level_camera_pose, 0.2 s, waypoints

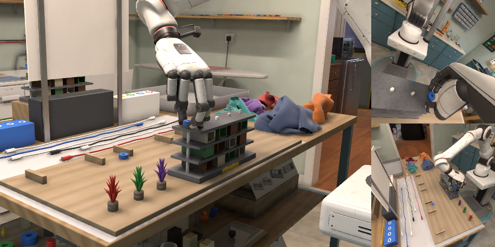R 17 223 996, 0 100 0, 54 0 -84, 35, tips 21 36 176, 33 92 177, 9 93 177, -14 60 82, -31 58 76. Base. Camera 1233, 1 23 97, 100 -3 0
R504556499500600500554500416035t500500500i500500500m500500500r500500500l500500500 B500500500

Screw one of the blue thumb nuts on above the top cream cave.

R504556499500600500556501417035t500502501i501502501m500502501r500498509l502497505
